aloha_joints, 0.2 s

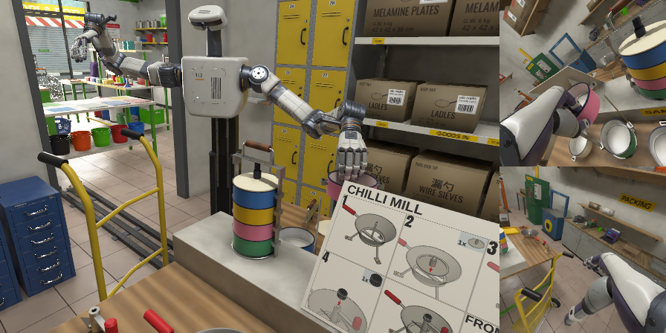R joints 71 107 -31 119 115 -70 31, 385 -384 587, 20 36 -91, 98 -4 20, 96, tips 15 -12 123, 21 106 124, 4 106 125, -13 107 122, -28 104 102. L joints 34 53 2 70 59 -61 -19, 638 591 301, 27 1 -96, -96 0 -27, 0, tips 16 -39 124, 19 -53 126, 4 -50 124, -12 -50 122, -28 -58 109. Torso joints 835. Base. Camera 1531 521 638, -92 -21 -34, -23 97 2
[0.593, 0.917, 0.032, 1.217, 1.037, -1.073, -0.337, 0.00, 0.016, -0.039, 0.124, 0.019, -0.053, 0.126, 0.004, -0.050, 0.124, -0.012, -0.050, 0.122, -0.028, -0.058, 0.109, 1.247, 1.860, -0.538, 2.076, 2.002, -1.216, 0.539, 1.00, 0.015, -0.012, 0.123, 0.021, 0.106, 0.124, 0.004, 0.106, 0.125, -0.013, 0.107, 0.122, -0.028, 0.104, 0.102, 0.835, 0.000, 0.000, 0.000]

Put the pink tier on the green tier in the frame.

[0.562, 0.900, 0.040, 1.193, 1.057, -1.033, -0.389, 0.00, 0.015, -0.059, 0.116, 0.020, -0.036, 0.119, 0.005, -0.049, 0.123, -0.012, -0.047, 0.121, -0.028, -0.058, 0.109, 1.249, 1.862, -0.540, 2.076, 2.005, -1.215, 0.537, 1.00, 0.015, -0.012, 0.123, 0.021, 0.106, 0.124, 0.004, 0.106, 0.125, -0.013, 0.107, 0.122, -0.028, 0.104, 0.102, 0.835, 0.000, 0.000, 0.000]
